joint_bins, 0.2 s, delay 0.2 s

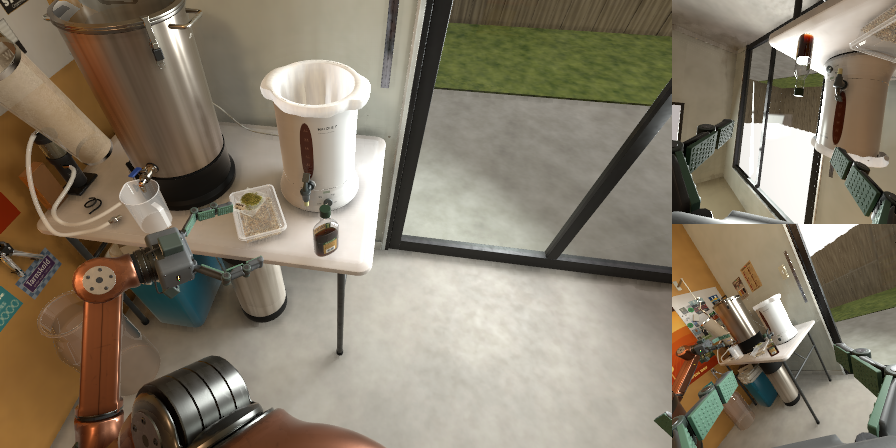R joints 24 42 -8 105 -62 62 -51, 531 -100 254, 15 98 -10, 96 -17 -20, 138. L joints -28 13 78 124 -71 71 -58, 259 558 260, 98 -5 -18, 8 99 13, 138. Torso joints 299. Camera 125 62 854, 38 52 -76, 81 -59 0

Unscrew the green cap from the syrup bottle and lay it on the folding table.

128 131 129 132 129 126 129 255 126 127 128 128 133 126 124 255 113
